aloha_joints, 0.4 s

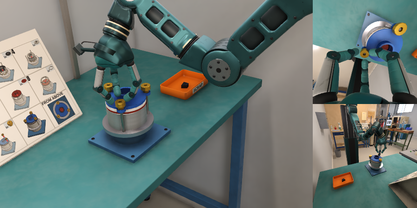R joints -8 32 95 40 -107 127, 529 134 1032, 0 0 -100, -17 -99 0, 28, tips 0 -25 151, 18 10 151, -18 10 151. Torso joints 772. Base. Camera -68 735 1494, 54 -67 -51, -80 -59 -6
[-0.146, 0.556, 1.651, 0.696, -1.867, 2.214, 0.19, 0.000, -0.025, 0.151, 0.018, 0.010, 0.151, -0.018, 0.010, 0.151, 0.772, 0.000, 0.000, 0.000]

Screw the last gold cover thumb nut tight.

[-0.148, 0.528, 1.618, 0.684, -1.819, 2.175, 0.24, 0.000, -0.026, 0.153, 0.023, 0.014, 0.153, -0.023, 0.013, 0.153, 0.772, 0.000, 0.000, -0.001]
